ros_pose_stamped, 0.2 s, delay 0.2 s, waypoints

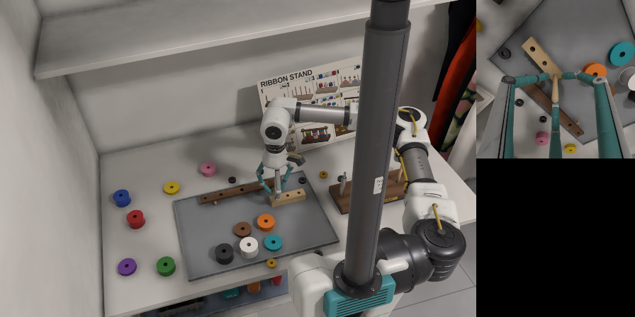R 544 -12 64, 0 0 -100, -37 93 0, 30, tips 0 -21 200, 18 11 199, -18 10 199. Base. Camera -339 273 1133, 70 -13 -70, -25 -97 -7
pose: {position: {x: 0.5439, y: -0.0115, z: 0.0643}, orientation: {x: 0.186, y: -0.983, z: 0.000, w: 0.000}}
gripper: {position: 0.0298}
thumb: {thumb_x: 0.0000, thumb_y: -0.0213, thumb_z: 0.1995}
index: {index_x: 0.0185, index_y: 0.0107, index_z: 0.1992}
middle: {middle_x: -0.0185, middle_y: 0.0104, middle_z: 0.1994}
base: {forward: 0.0000, left: 0.0000, turn_left: 0.000}

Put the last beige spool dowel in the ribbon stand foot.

pose: {position: {x: 0.5439, y: -0.0121, z: 0.0632}, orientation: {x: 0.182, y: -0.983, z: -0.002, w: -0.001}}
gripper: {position: 0.0057}
thumb: {thumb_x: 0.0000, thumb_y: -0.0086, thumb_z: 0.1995}
index: {index_x: 0.0076, index_y: 0.0042, index_z: 0.1991}
middle: {middle_x: -0.0074, middle_y: 0.0040, middle_z: 0.1994}
